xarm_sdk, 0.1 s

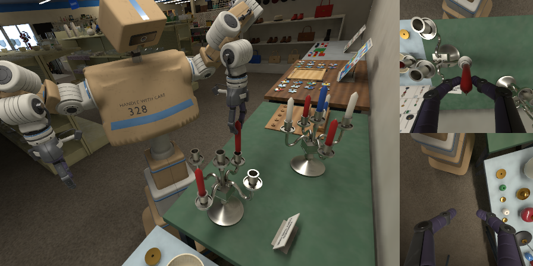R 284 -328 260, 0 0 -100, 98 22 0, 38, tips 0 -28 146, 0 27 147. L 395 204 296, 0 -1 -100, -49 87 -1, 15, tips 0 16 145, 0 -16 146. Base. Camera 855 -120 637, -79 32 -53, 44 89 -12
right.set_servo_cartesian([283.9, -328.3, 260.3, -179.9, -0.2, 102.8])
right.set_gripper_position(257)
right.move_thumb(0.0, -27.5, 146.4)
right.move_index(0.0, 27.3, 146.8)
left.set_servo_cartesian([395.3, 203.6, 295.6, -179.7, -0.2, -150.6])
left.set_gripper_position(102)
left.move_thumb(0.0, 16.0, 145.4)
left.move_index(0.0, -15.7, 146.1)
base.move(0.0, 0.0, 0.0)

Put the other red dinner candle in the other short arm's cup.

right.set_servo_cartesian([283.9, -328.1, 260.3, -179.8, -0.1, 102.8])
right.move_thumb(0.0, -27.7, 146.7)
right.move_index(0.0, 27.4, 146.1)
left.set_servo_cartesian([397.8, 200.1, 293.5, -179.8, -0.2, -150.6])
left.set_gripper_position(3)
left.move_thumb(0.0, 5.0, 141.1)
left.move_index(0.0, 0.7, 139.1)
base.move(0.1, -0.1, 0.0)
